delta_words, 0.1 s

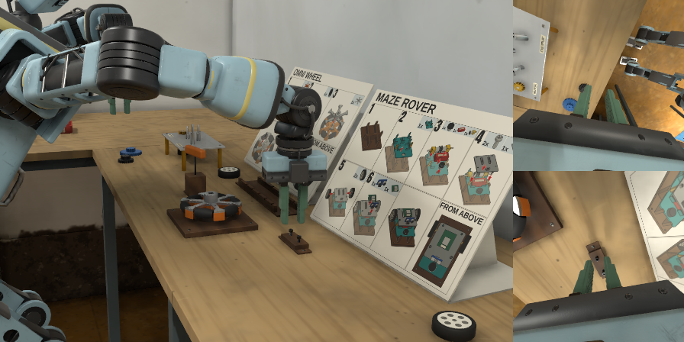R 74 379 1103, 1 100 0, 98 -1 18, 20. L -351 268 1612, 0 100 0, -87 0 -49, 26. Base. Camera 430, 0 26 97, 100 -2 0

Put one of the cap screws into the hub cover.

R left 2 down 12 L right 0 B500500500
